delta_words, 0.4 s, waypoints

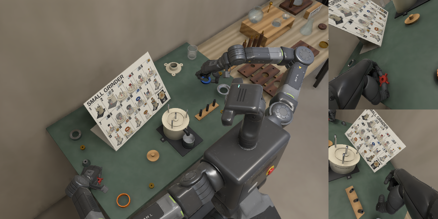R 199 1075 918, 0 100 0, -94 0 33, 20, tips 16 22 106, 17 71 107, 6 43 74, -10 40 66, -21 39 59. L -316 1279 495, 0 100 0, -16 0 -99, 9, tips 17 -29 106, 18 -63 108, 6 -43 69, -10 -40 61, -21 -40 56. Base. Camera 2078, -1 82 57, 100 1 0

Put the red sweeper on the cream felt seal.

R right 0 open 1t500500500i500500500m500500499r500500500l499500500 L right 40 up 30 away 30 tipaway 0 close 9t500495498i501507497m500500496r500500497l500499497 B500500500
